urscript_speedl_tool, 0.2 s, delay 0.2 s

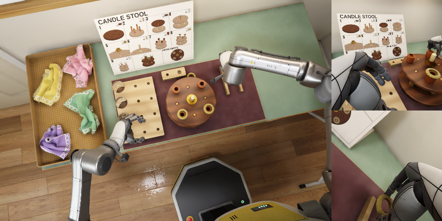R 296 1022 404, 29 96 4, -16 1 99, 24, tips 14 21 134, 16 74 136, 7 48 70, -11 46 61. L -95 896 82, 61 79 6, 10 0 -99, 55, tips 13 -15 134, 26 -86 135, 7 -86 136, -11 -43 71. Base. Camera 1087, 0 98 18, 100 0 0

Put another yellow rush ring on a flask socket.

speedl(in_tool([-0.014, 0.000, -0.097, 0.00, 0.00, 0.00]), a=5) # right
rq_move(233) # right
set_thumb([0.000, 0.000, -0.005]) # right
set_index([0.000, 0.000, 0.000]) # right
set_middle([0.000, 0.000, 0.000]) # right
set_ring([0.000, 0.000, 0.000]) # right
speedl(in_tool([0.000, 0.000, 0.000, 0.00, 0.00, 0.00]), a=5) # left
rq_move(119) # left
set_thumb([0.000, 0.000, 0.000]) # left
set_index([0.000, 0.000, 0.000]) # left
set_middle([0.000, 0.000, 0.000]) # left
set_ring([0.000, 0.000, 0.000]) # left
set_base([0.000, 0.000, 0.00])
